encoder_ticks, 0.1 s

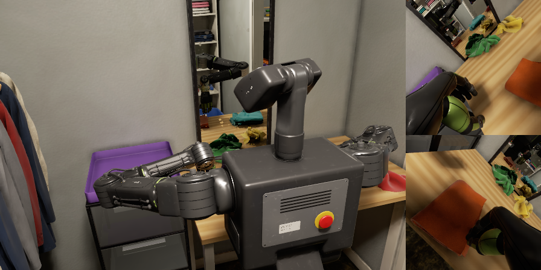R joints 77 52 -106 143 27 -78 88, 335 -131 860, -2 0 -100, 97 23 -2, 0, tips 14 45 124, 21 50 125, 4 49 125, -13 49 121, -28 51 109. L joints 69 46 -74 135 38 -84 69, 425 100 953, 13 -4 -99, -96 26 -14, 39, tips 15 -20 124, 21 -74 126, 4 -74 125, -13 -75 121, -27 -77 109. Torso joints 405. Base. Camera -564 313 1580, 90 -18 -40, -22 -97 -6
2925,2640,840,3680,2358,1164,3048,0,14,45,124,21,50,125,4,49,125,-13,49,121,-28,51,109,2833,2575,1202,3582,2476,1094,2834,39,15,-20,124,21,-74,126,4,-74,125,-13,-75,121,-27,-77,109,405,0,0,2048

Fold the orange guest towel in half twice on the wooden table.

2965,2697,846,3675,2378,1213,3011,9,15,38,124,21,57,125,4,56,125,-13,56,121,-28,59,109,2832,2574,1201,3582,2474,1094,2834,40,15,-19,124,21,-73,126,4,-74,125,-13,-75,121,-27,-77,109,406,0,0,2048
